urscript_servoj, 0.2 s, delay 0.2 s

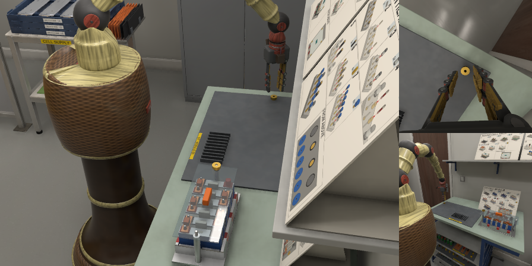R joints -19 45 28 66 -1 41 83, 682 221 71, -1 -1 -100, 89 45 -2, 40. Torso joints 407. Base. Camera 707 -1544 1136, -16 79 -59, 99 16 -4
servoj([-0.3280, 0.7851, 0.4935, 1.1566, -0.0113, 0.7140, 1.4420])
rq_move(177)
set_torso([0.407])
set_base([0.000, 0.000, 0.0000])

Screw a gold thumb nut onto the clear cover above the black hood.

servoj([-0.3253, 0.7880, 0.4978, 1.1557, -0.0033, 0.6979, 1.4346])
set_base([0.000, 0.000, 0.0001])
